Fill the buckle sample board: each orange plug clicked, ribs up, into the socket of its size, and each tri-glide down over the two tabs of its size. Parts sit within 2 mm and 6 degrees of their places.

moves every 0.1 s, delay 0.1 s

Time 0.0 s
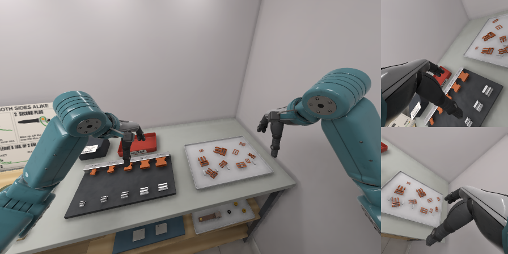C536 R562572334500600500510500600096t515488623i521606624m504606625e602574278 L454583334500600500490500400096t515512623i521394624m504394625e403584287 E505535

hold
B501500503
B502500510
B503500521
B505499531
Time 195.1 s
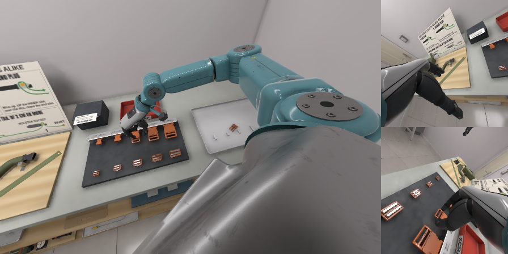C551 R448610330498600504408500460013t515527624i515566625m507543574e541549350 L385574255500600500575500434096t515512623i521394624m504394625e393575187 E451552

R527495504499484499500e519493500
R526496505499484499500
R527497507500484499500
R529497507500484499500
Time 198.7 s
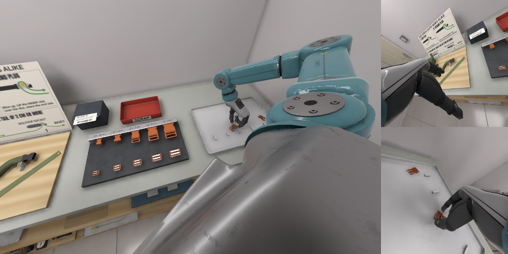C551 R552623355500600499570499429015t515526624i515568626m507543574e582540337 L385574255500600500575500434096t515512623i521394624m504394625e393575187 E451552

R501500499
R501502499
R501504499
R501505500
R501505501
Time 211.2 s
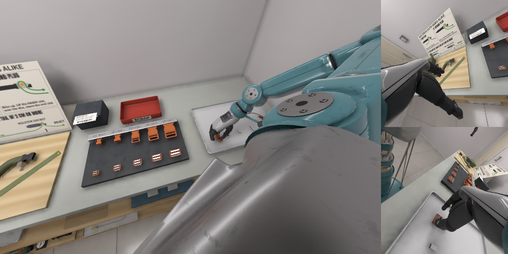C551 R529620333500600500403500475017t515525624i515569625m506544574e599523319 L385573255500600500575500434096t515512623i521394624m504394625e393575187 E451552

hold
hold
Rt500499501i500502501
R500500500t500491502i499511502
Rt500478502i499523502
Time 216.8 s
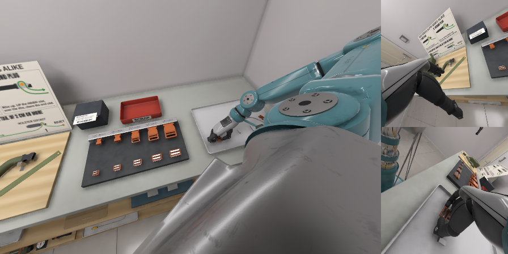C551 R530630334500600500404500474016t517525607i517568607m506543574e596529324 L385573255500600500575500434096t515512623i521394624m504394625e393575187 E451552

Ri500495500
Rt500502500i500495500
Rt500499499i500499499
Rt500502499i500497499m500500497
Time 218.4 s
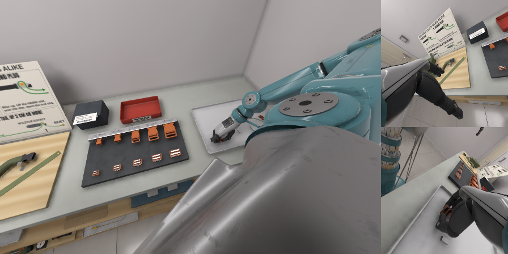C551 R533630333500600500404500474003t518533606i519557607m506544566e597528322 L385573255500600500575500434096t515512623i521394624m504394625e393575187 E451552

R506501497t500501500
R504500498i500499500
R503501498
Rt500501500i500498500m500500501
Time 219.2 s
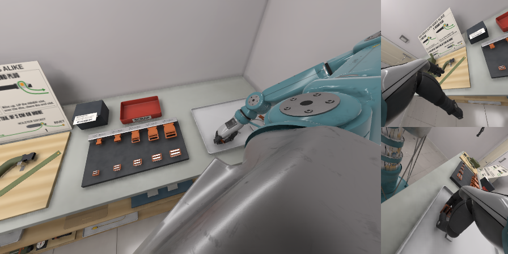C551 R535630332500600500404500474001t518534606i519556608m506544567e598528320 L385573255500600500575500434096t515512623i521394624m504394625e393575187 E451552

Rt500501500i500499500
Rt500500499i500501500
Rt500499500i500502500
Rt500498501i500502500
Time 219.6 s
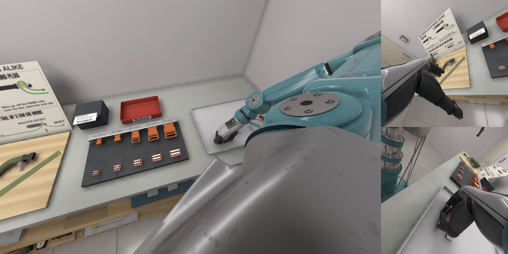C551 R535630332500600500404500474002t518534605i519557608m506544567e598528320 L385573255500600500575500434096t515512623i521394624m504394625e393575187 E451552

Rt500497501i500503500
Rt500496502i499503500
Rt499491501i498510500m500500502
R500500500t499488500i498514500m500500502
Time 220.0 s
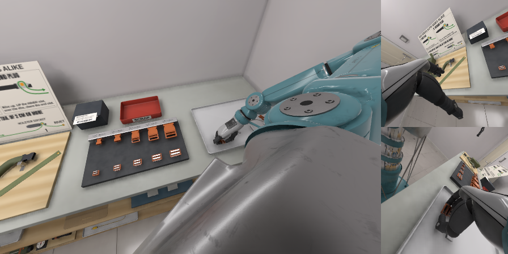C551 R535630332500600500404500474009t518529607i518562608m506544568e598528321 L385573255500600500575500434096t515512623i521394624m504394625e393575187 E451552

Rt498489500m500500502
Rt499493500i499507500m500499505
Rt500498500
hold
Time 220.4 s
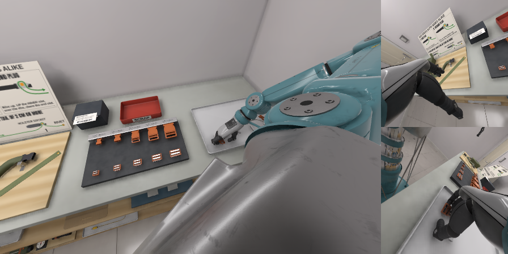C551 R535630331500600500404500474025t516518607i516574608m506543573e598528321 L385573255500600500575500434096t515512623i521394624m504394625e393575187 E451552

hold
hold
hold
R499500500
R498500500
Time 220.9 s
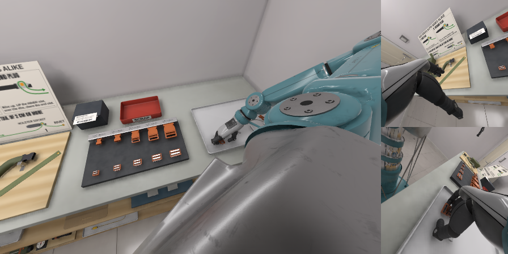C551 R534630331500600500404500474025t517519607i516574608m506543574e598528321 L385573255500600500575500434096t515512623i521394624m504394625e393575187 E451552

R497500500
R497500500
R498500500
hold
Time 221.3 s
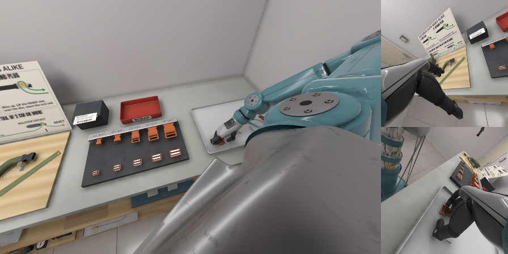C551 R533630332500600500404500474025t517519607i516574608m506543574e598528321 L385573255500600500575500434096t515512623i521394624m504394625e393575187 E451552

R499500501
hold
R500500500
hold
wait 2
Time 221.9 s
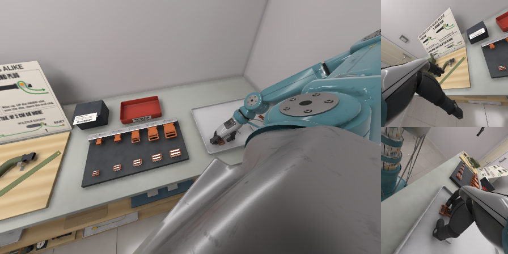C551 R533630332500600500404500474025t517519607i516574608m506543574e598528321 L385573255500600500575500434096t515512623i521394624m504394625e393575187 E451552

R499500499500497500500
R498500499500495500500
R497500499500493500500
R496501499500493500500
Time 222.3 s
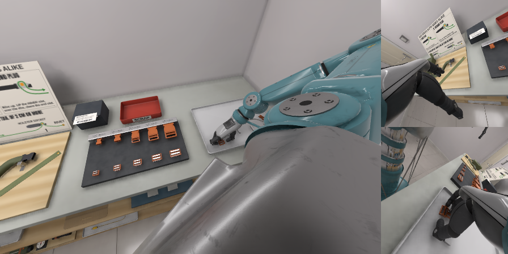C551 R533630331500600500405500467025t517519607i516574608m506543574e597529322 L385573255500600500575500434096t515512623i521394624m504394625e393575187 E451552

R496501499500493500500
R497501499500494500500i500501500
hold
hold
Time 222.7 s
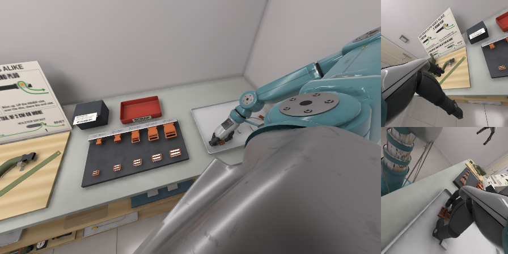C551 R531630331500600500408500460025t517519607i516574607m506543574e596530324 L385573255500600500575500434096t515512623i521394624m504394625e393575187 E451552

hold
hold
R499501500t500500499i500501500
Rt499501499
R500501500t500500499i500502500
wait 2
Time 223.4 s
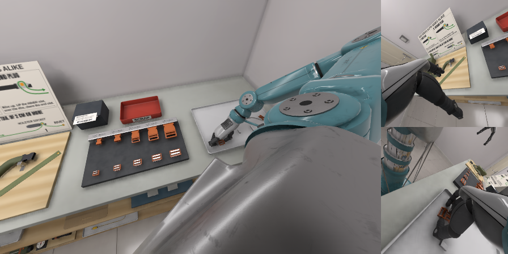C551 R531630331500600500408500460025t517519606i517575607m506543574e596530324 L385573255500600500575500434096t515512623i521394624m504394625e393575187 E451552

Rt500501501i500498501
Rt500503501i500496501
hold
Rt500503500i500495500
Rt500502500i500495501
hold
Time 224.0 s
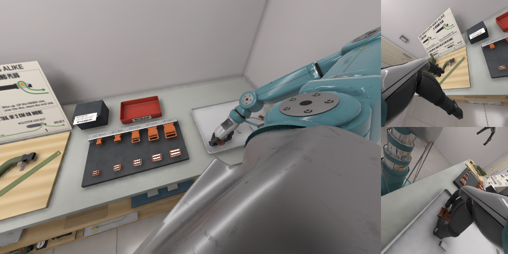C551 R531630331500600500408500460019t517522607i517570607m506543574e596530324 L385573255500600500575500434096t515512623i521394624m504394625e393575187 E451552

R500501500t501503500i501495501
Rt501503500i501495500
Rt501503500i501495500
Rt500501500i499500500
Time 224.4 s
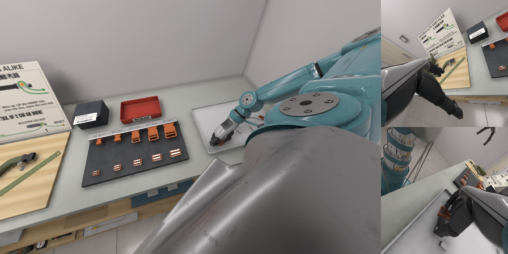C551 R531630331500600500408500460014t517525607i518564608m506543574e596530324 L385573255500600500575500434096t515512623i521394624m504394625e393575187 E451552

Rt500501499i500499499
R500500500t500503498i501497498m500500497
R500499500t500504498i501496498
R500498500t500504499i501494499m500500497
R500497500m500500497
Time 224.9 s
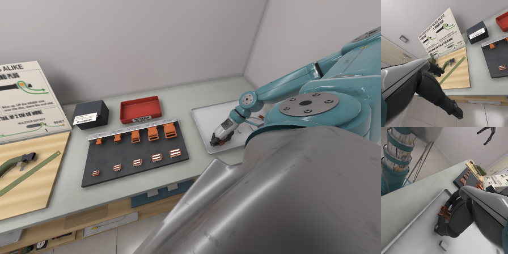C551 R531630331500600500408500460012t517527606i518564607m506543571e596530324 L385573255500600500575500434096t515512623i521394624m504394625e393575187 E451552

R500496500m500500497
R500495500m500500497
R500494500i501494497m500500497
R500493500
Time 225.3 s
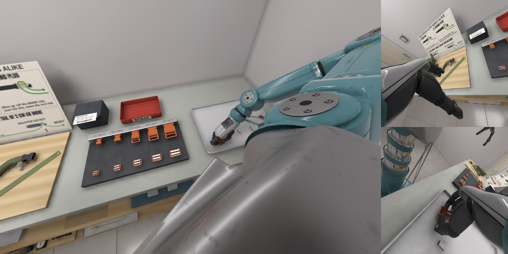C551 R531628331500600500408500460011t518528607i518564608m506543568e597528323 L385573255500600500575500434096t515512623i521394624m504394625e393575187 E451552

R500493500m500500497
R500496500
hold
R500500500m500501498
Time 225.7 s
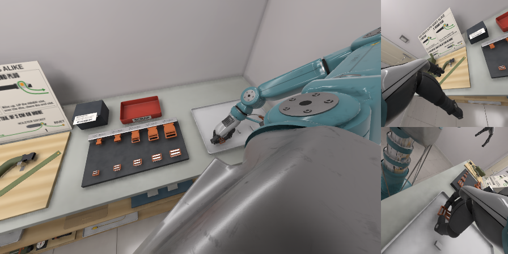C551 R531626331500600500408500460011t518528607i518564608m506544564e597527322 L385573255500600500575500434096t515512623i521394624m504394625e393575187 E451552

hold
R499499500
R495497500
R490494500
R484489500499501499500
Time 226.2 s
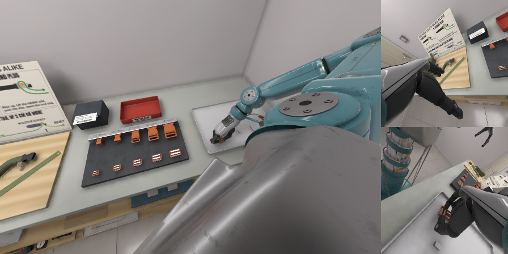C551 R530625331500600500408500460011t518528607i518564608m506544563e597527322 L385573255500600500575500434096t515512623i521394624m504394625e393575187 E451552

R478486499499502499500
R473487498499502499500
R470489497498502499500
R468493496498502499500
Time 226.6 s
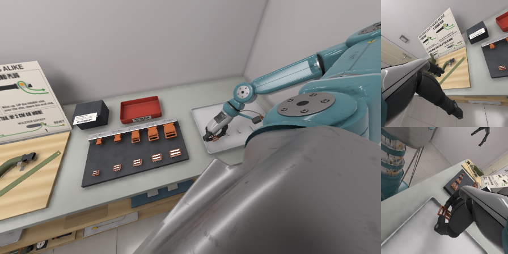C551 R520620330501600498407501462011t518528607i518564608m506544563e594529327 L385573255500600500575500434096t515512623i521394624m504394625e393575187 E451552

R468496495499502500500
R467497495499502500500
R466498495499502499500
R466499495499502499500
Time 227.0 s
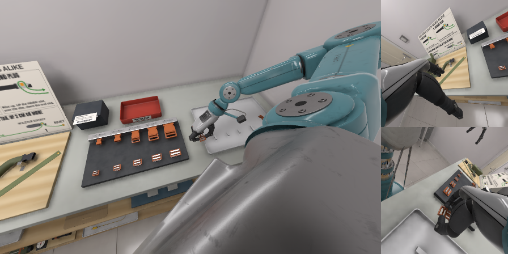C551 R506618328503600496406501465011t518528607i518564608m506544563e587536334 L385573255500600500575500434096t515512623i521394624m504394625e393575187 E451552

R465499494499502499500
R465498493499502500500
R465498492499502500500
R465499492499502499500e471517514
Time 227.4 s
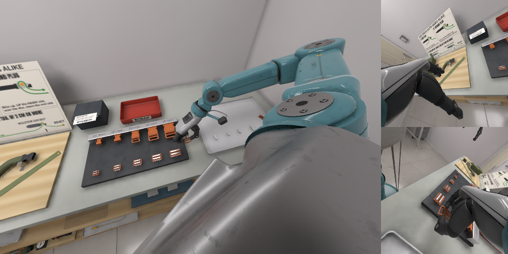C551 R491617325504600495406502467011t518528607i518564608m506544563e576545340 L385573255500600500575500434096t515512623i521394624m504394625e393575187 E451552

R465499493499502499500
R465500493
R464500493499501500500
R464500494499502500500
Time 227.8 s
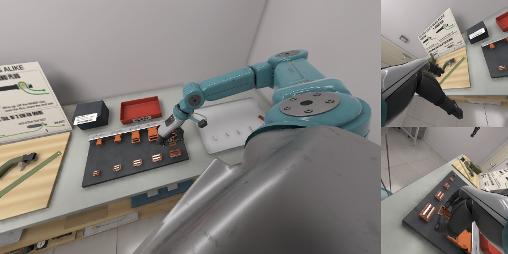C551 R475618322505600493405503469011t518528607i518564608m506544563e562553346 L385574255500600500575500434096t515512623i521394624m504394625e393575187 E451552

R465500495499502499500
R466500495
R467500493499502500500
R468501493
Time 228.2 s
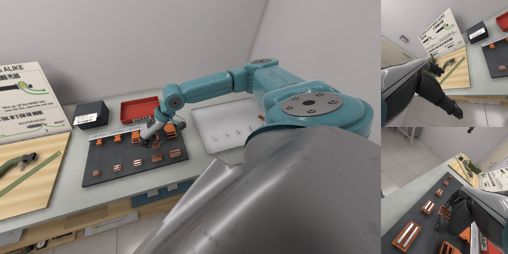C551 R460618320506599491404504471011t518528607i518564608m506544563e547559347 L385574255500600500575500434096t515512623i521394624m504394625e393575187 E451552

R468502494500501500500
R466503494500501499500
R464503494499502499500e463505497
R465504495499502500500
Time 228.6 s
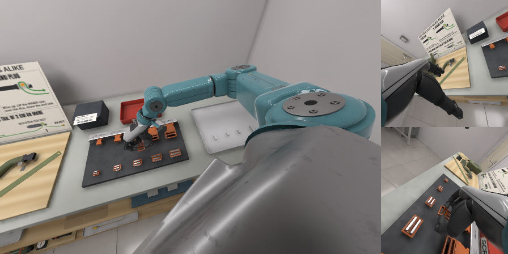C551 R445619317507599490404504474011t518528607i518564608m506544563e532563347 L385574255500600500575500434096t515512623i521394624m504394625e393575187 E451552

R467505496499501500500
R468506497500501500500
R469508499500501500500
R474511503
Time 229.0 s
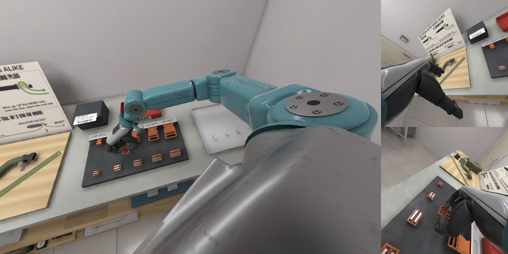C551 R431621315508599488403505475011t518528607i518564608m506544563e518565343 L385574255500600500575500434096t515512623i521394624m504394625e393575187 E451552

R479512507
R487509510
R494504510
R498501506
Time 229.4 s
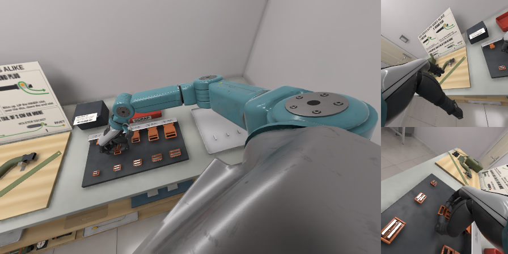C551 R423625319508599488403505476011t518528607i518564608m506544563e513567340 L385574255500600500575500434096t515512623i521394624m504394625e393575187 E451552

hold
hold
R500499501
R499497502
R498496503
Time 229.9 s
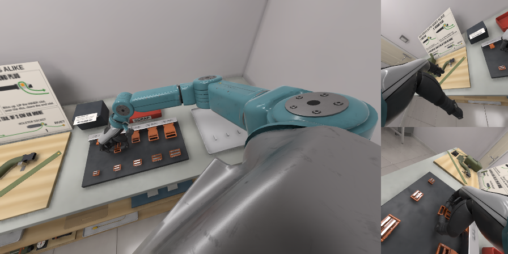C551 R423625320508599488403505476011t518528607i518564608m506544563e512567340 L385574255500600500575500434096t515512623i521394624m504394625e393575187 E451552

R499498503
R500499502
hold
hold
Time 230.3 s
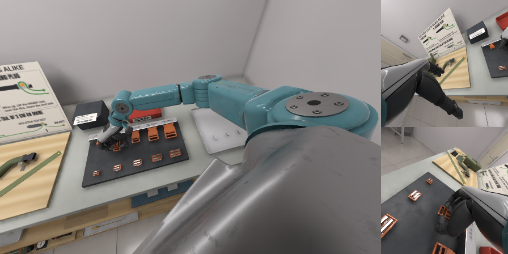C551 R422624321508599488403505476011t518528607i518564608m506544563e512566340 L385574255500600500575500434096t515512623i521394624m504394625e393575187 E451552

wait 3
R499500501
R499500502
R499500502
R499500502
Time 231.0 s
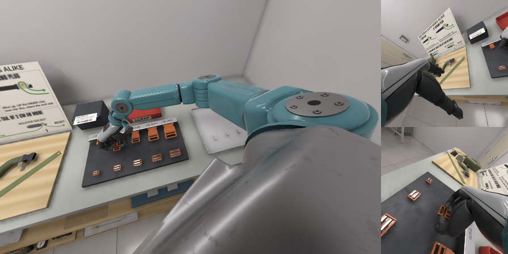C551 R422624321508599488403505476011t518528607i518564608m506544563e512566340 L385574255500600500575500434096t515512623i521394624m504394625e393575187 E451552

hold
hold
R500500500
R501500499
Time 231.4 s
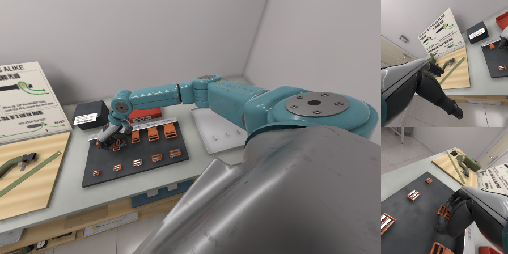C551 R422624322508599488403505476012t518528607i518564608m506544563e512566340 L385574255500600500575500434096t515512623i521394624m504394625e393575187 E451552

R501501498
R501501498
R501501498
hold
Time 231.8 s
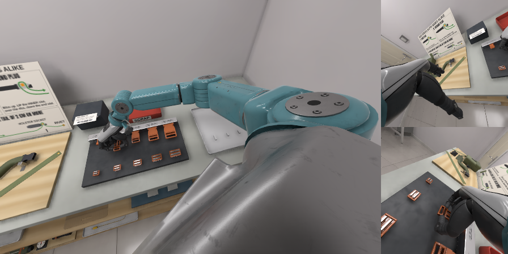C551 R422624321508599488403505476011t518528607i518564608m506544563e512566340 L385574255500600500575500434096t515512623i521394624m504394625e393575187 E451552

hold
hold
R500500501
R499500502
R499500502
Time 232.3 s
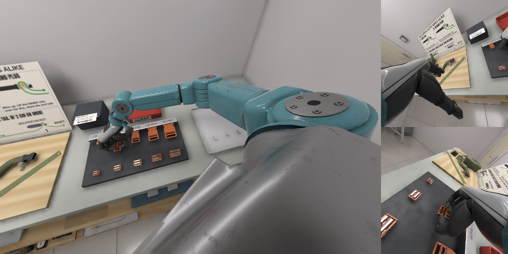C551 R422624321508599488403505476011t518528607i518564608m506544563e512566340 L385574255500600500575500434096t515512623i521394624m504394625e393575187 E451552

R499500502
R499500502
R499500503
hold
